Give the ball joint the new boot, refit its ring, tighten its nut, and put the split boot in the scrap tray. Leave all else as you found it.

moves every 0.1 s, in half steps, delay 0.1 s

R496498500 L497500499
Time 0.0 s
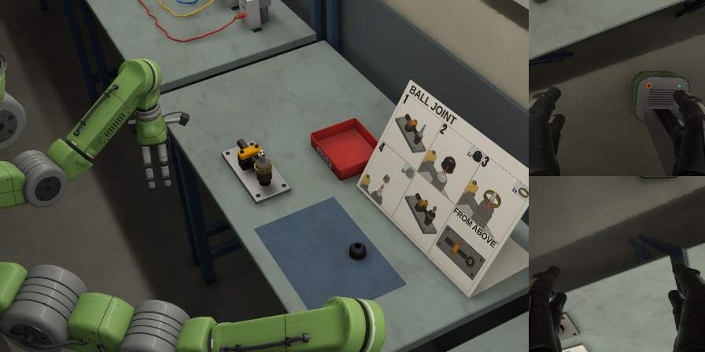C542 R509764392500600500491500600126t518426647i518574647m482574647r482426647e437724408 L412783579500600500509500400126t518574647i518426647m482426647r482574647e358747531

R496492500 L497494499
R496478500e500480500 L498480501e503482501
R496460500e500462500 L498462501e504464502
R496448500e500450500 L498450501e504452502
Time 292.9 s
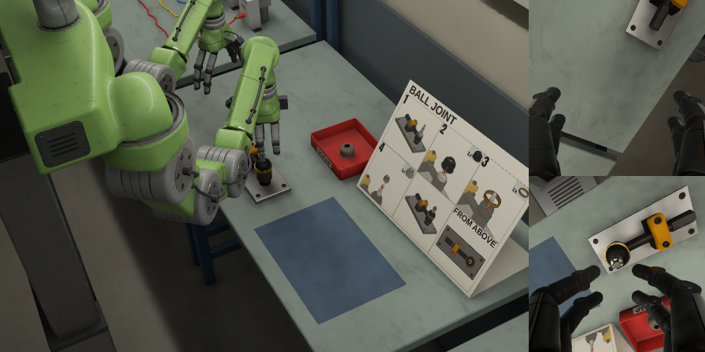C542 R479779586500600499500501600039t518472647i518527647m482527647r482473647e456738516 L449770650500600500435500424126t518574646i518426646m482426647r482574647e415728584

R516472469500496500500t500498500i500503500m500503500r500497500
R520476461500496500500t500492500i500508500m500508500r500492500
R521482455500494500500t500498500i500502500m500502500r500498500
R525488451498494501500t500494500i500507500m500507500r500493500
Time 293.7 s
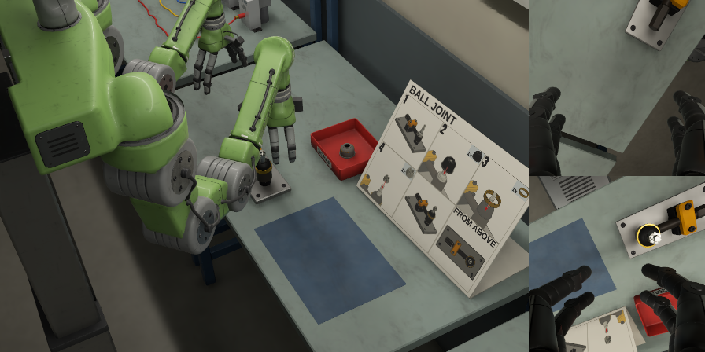C542 R488771570500600500492500600060t518462647i518538647m482538647r482462647e458737504 L449770650500600500435500424126t518574646i518426646m482426647r482574647e415728584

R529496438497494499500t500498500i500502500m500502500r500498500
R534496438499492498500t500493500i500507500m500508500r500493500
R535494440500492500500t500498500i500503500m500503500r500498500
R535496440498494501500t500493500i500507500m500507500r500493500
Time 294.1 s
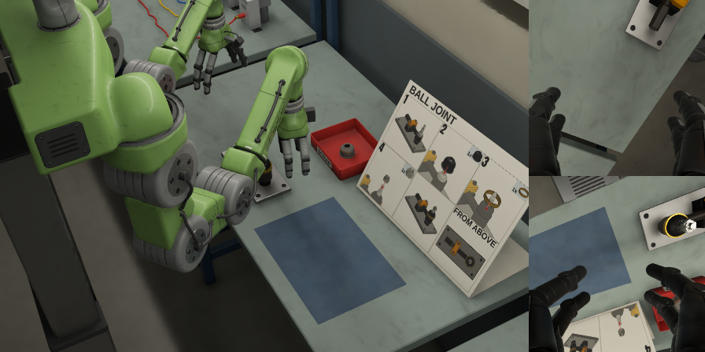C542 R495770558500600500487500599070t518457647i518543647m482543647r482457647e459736495 L449770650500600500435500424126t518574646i518426646m482426647r482574647e415728584

R533498441498494501500t500498500i500503500m500502500r500497500
R530500440499494498500t500493500i500507500m500507500r500492500
R530500440499494498500t500489500i500511500m500511500r500489500
R529500441500494500500t500484500i500516500m500516500r500484500
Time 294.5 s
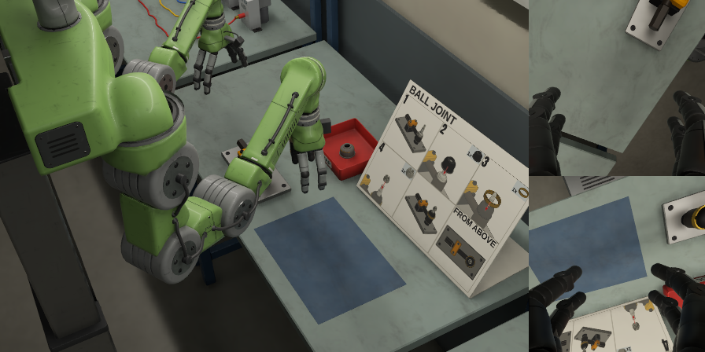C542 R502769546500600500483500598082t518451647i518549647m482549647r482451647e459735487 L449770650500600500435500424126t518574646i518426646m482426647r482574647e415728584

R530500443500494500500t500483500i500518500m500518500r500483500
R528500447497494499500t500486500i500516499m500516499r500484499
R524500452497494499500t500491499
R521502455500496500500t500496500
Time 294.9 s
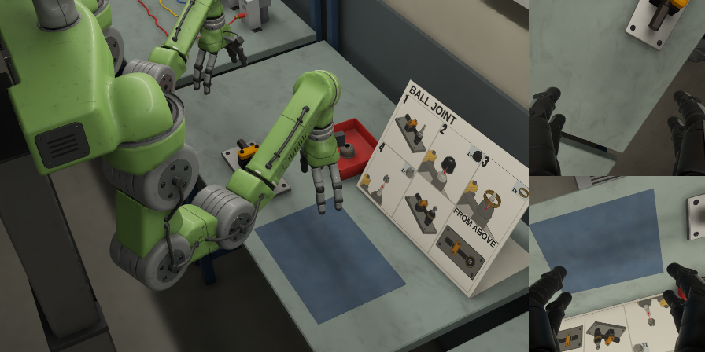C542 R509770533500600500477500597126t518429647i518572647m482572647r482428647e459735480 L449770650500600500435500424126t518574646i518426646m482426647r482574647e415728584

R521502458500496500500t500498500i500501500r500499500
R519500464500496500500
R517500470
R510500482500498500500
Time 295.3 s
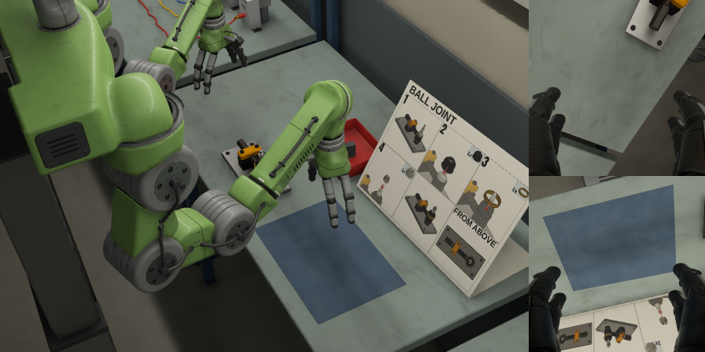C542 R512770526500600501475499597126t518426647i518574646m482574646r482426646e459735477 L449770650500600500435500424126t518574646i518426646m482426647r482574647e415728584

hold
hold
hold
hold
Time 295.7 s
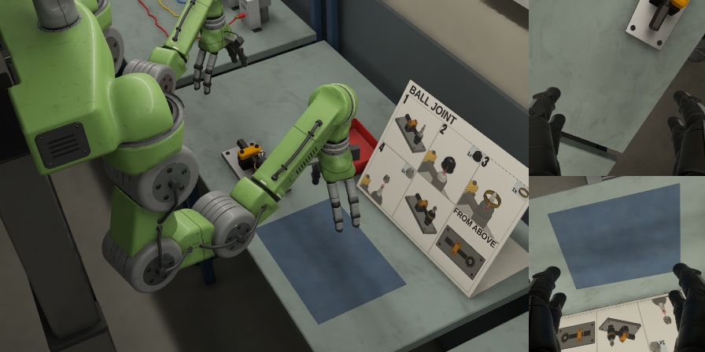C542 R514770524500600501474499597126t518426647i518574646m482574646r482426646e459735476 L449770650500600500435500424126t518574646i518426646m482426647r482574647e415728584

hold
hold
hold
hold
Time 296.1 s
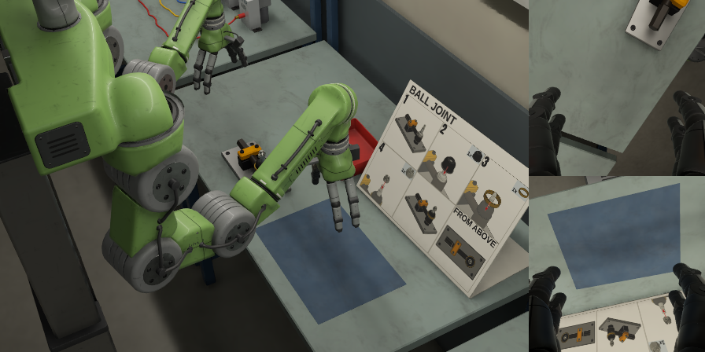C542 R514770524500600501474499597126t518426647i518574646m482574646r482426646e459735477 L449770650500600500435500424126t518574646i518426646m482426647r482574647e415728584

hold
hold
hold
hold
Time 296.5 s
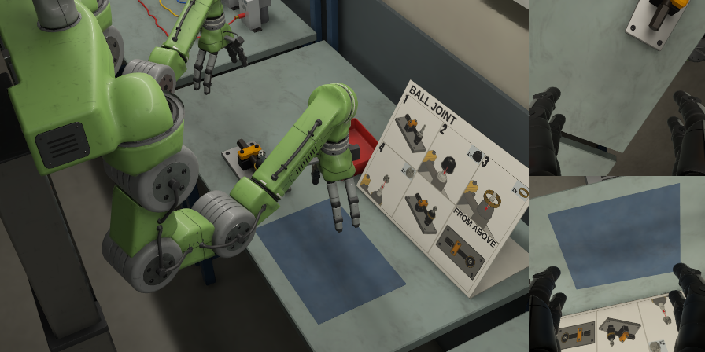C542 R514770524500600501474499597126t518426647i518574646m482574646r482426646e459735477 L449770650500600500435500424126t518574646i518426646m482426647r482574647e415728584

done
